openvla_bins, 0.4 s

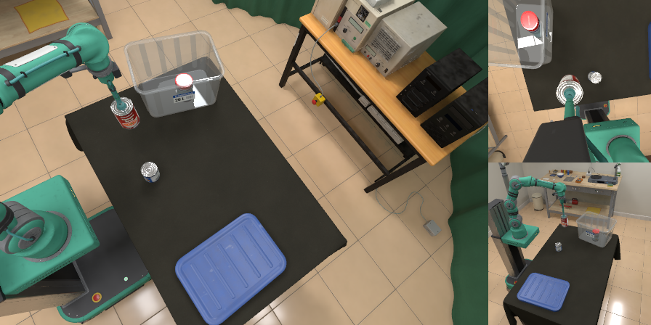R -432 -198 1016, -11 34 93, 55 80 -23, 0. Camera 1259, 13 -38 -92

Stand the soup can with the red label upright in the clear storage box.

151 57 131 132 129 128 0
